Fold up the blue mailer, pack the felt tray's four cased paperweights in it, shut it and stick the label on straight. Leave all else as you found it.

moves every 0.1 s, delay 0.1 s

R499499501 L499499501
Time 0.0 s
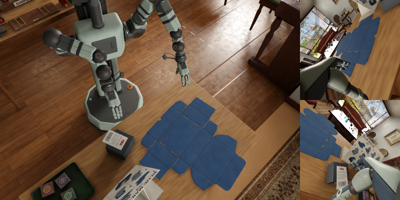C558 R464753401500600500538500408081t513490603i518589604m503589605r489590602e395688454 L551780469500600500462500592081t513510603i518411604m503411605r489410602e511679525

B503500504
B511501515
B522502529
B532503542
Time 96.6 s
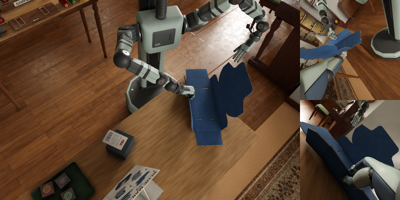C558 R565797450521598503596479516000t514531604i518540605m503539605r490538602e470723456 L654778520510599509575486565025t546413563i523380582m504371586r485378582e619689540

R498499501500501500500e492520495
R496499503500503500500t502537476
R494499506500506500500
R493499508500508500500
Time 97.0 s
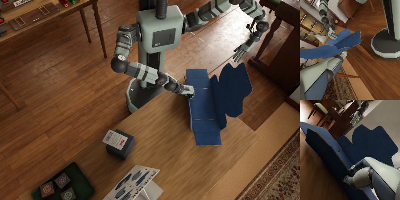C558 R564797451521598503597479513000t514531604i518540605m503539605r490538602e465730454 L654778520510599509575486565025t546413563i523380582m504371586r485378582e619689540

R493499508500508500500
R492499507500509500500
R492500508500510500500
R492500509500511500500
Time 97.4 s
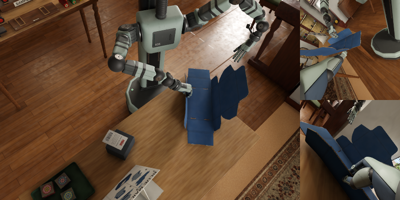C558 R561797454521598500598479500000t513531604i518540605m503539605r490538602e462729454 L654778520510599509575486565025t546413563i523380582m504371586r485378582e619689540

R492500510500512500500 L496498500500501499500
R492499510500512500500 L489497498501504498500
R492499510500512500500 L482496496502507497500
R491499510500513500500 L479496495502509497500
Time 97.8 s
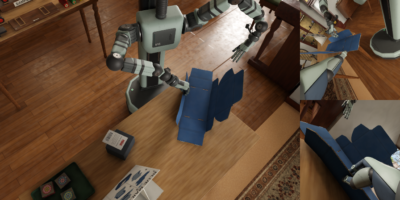C558 R558797458521598496596479483000t513531604i518540605m503539605r490538602e460727455 L652778519513599510577484562025t546413563i523380582m504371586r485378582e617688538

R492499510500514500500 L479496495501509497500
R493500510500514500500 L481497496501509497500
R494500510500514500500 L481498496502509496500
R493500510500515500500 L480498494502509496500
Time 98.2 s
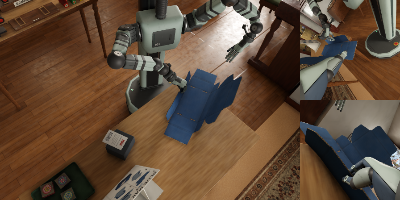C558 R555797462520598492591479464000t513531604i518540605m503539605r490538602e462724455 L643777517519598510584479550025t546413563i523380582m504371586r485378582e608685530

R493499510500515501500 L480498493502508497500
R494500509500515501500 L480500493501506498500
R496500508500515500500 L481501493500505498500
R496499508500515500500 L481501493501504499500
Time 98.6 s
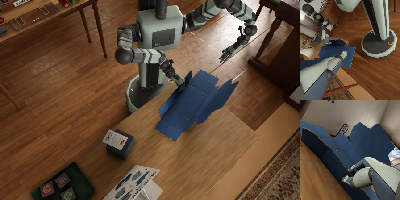C558 R553797465517598488581479445000t513531604i518540605m503540605r489539602e472717457 L635777514524596510588474540025t546413563i523380582m504371586r485378582e598683523

R495499507500515500500 L480501492501504499500
R496500506500515500500 L479502491501504498500
R496500505500514500500 L479503491501504498500
R496499505500514500500 L479503491500504499500
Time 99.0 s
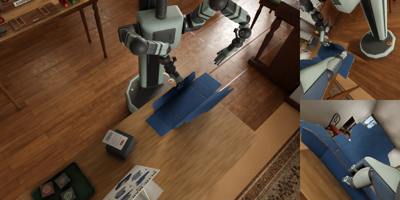C558 R551797468514598484567479429000t512531604i518540605m503540605r489540602e490709464 L627778510528596510589471535025t546413563i523380582m504371586r485378582e590683519

R497499505500513500500e532488525 L480504491500504499500
R497499504500513499500e528486528 L481505491501504498500
R497499502500512499500e524487527 L481505491501504498500
R497499502500511500500 L482505490500504499500
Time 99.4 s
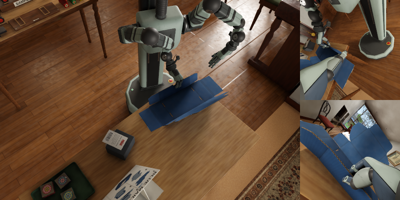C558 R550797469511598482553478418000t512531604i518540605m503540605r489540602e504703475 L619780506530595509590468529025t546413563i523380582m504371586r485378582e582684515

R497500502500511500500 L483506491500503499500
R498500502500510500500e511503507 L486506492501503499500
R498500502500508500500 L488505493501503499500
R498500502500507500500e505507498 L489504494500502499500
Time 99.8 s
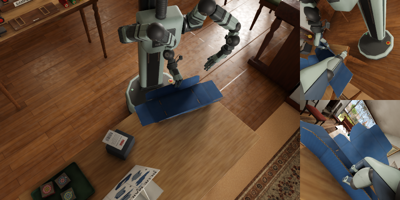C558 R550797470508598480540478411000t512531604i518540605m503540605r489540602e511702482 L613783502532594508591467524025t546413563i523380582m504371586r485378582e575686512

R498499501500506500500 L491502496500502499500
Rr502493496 L495501498
R499499501500501500500
R499500501
